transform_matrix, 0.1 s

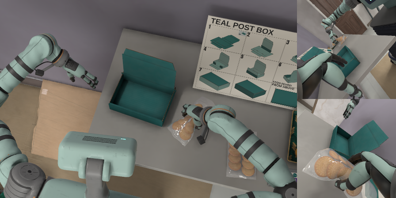R 489 -200 97, -1 0 -100, 60 80 -1, 44, tips 13 12 104, 18 66 105, 3 72 105. L 543 210 103, -2 -17 -98, 11 98 -17, 75, tips 12 5 105, 18 -83 106, 3 -83 106. Base. Camera -71 -190 1413, 42 11 -90, 24 -97 0
right matrix: -0.797 0.604 -0.006 0.489 0.604 0.797 -0.002 -0.200 0.004 -0.006 -1.000 0.097; gripper: 0.044; thumb: 0.013 0.012 0.104; index: 0.018 0.066 0.105; middle: 0.003 0.072 0.105
left matrix: -0.994 0.111 -0.020 0.543 0.113 0.978 -0.173 0.210 0.001 -0.175 -0.985 0.103; gripper: 0.075; thumb: 0.012 0.005 0.105; index: 0.018 -0.083 0.106; middle: 0.003 -0.083 0.106
base: 0.000 0.000 0.000

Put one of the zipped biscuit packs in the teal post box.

right matrix: -0.599 0.801 0.001 0.498 0.801 0.599 0.000 -0.181 -0.001 0.000 -1.000 0.102; gripper: 0.043; thumb: 0.013 0.013 0.104; index: 0.018 0.065 0.105; middle: 0.003 0.071 0.105
left thumb: 0.012 0.004 0.105; middle: 0.003 -0.084 0.106
